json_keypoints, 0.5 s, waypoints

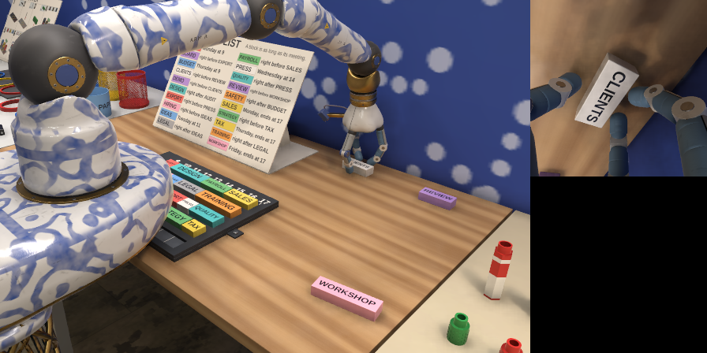R 722 -93 24, 13 -1 -99, 99 -6 13, 40, tips 0 -47 147, 16 10 146, -16 9 147. Base. Camera -236 -669 514, 66 61 -44, 69 -73 1
{"arm": {"points": [707.0, -91.5, 143.1, 692.3, -91.3, 20.2, 751.9, -95.1, 27.9], "thumb": [0.0, -46.6, 147.0], "index": [16.3, 9.8, 146.5], "middle": [-16.2, 9.3, 146.7]}, "base": [0.0, 0.0, 0.000]}

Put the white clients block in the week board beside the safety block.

{"arm": {"points": [707.0, -91.3, 143.4, 696.0, -91.3, 21.0, 748.3, -94.6, 27.7], "thumb": [0.0, -33.7, 147.1], "index": [15.7, 9.8, 146.5], "middle": [-16.3, 9.3, 146.7]}}
